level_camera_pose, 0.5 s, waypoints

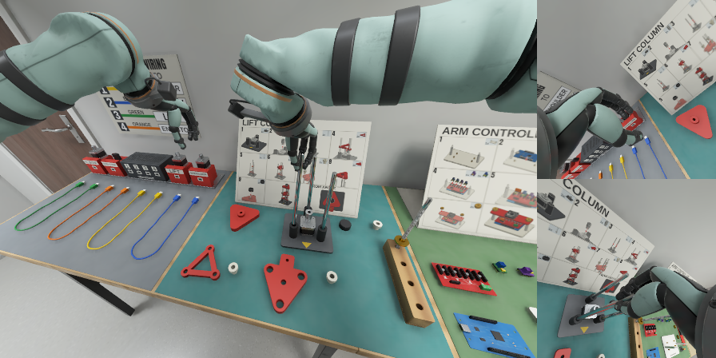R 58 208 323, 0 100 0, 71 0 70, 1, tips 13 31 104, 20 44 105, 5 47 106. L -200 173 395, 0 100 0, -15 0 -99, 33, tips 13 -17 105, 20 -62 106, 5 -62 106. Base. Camera 464, -3 60 80, 100 4 0
R515552331500600500571500570001t500500500i500500500m500500500 L450543349500600500485500401033t500500500i500500500m500500500 B500500500

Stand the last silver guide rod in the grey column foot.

R514554330500600500571500570000t500508497i499496498m500495498
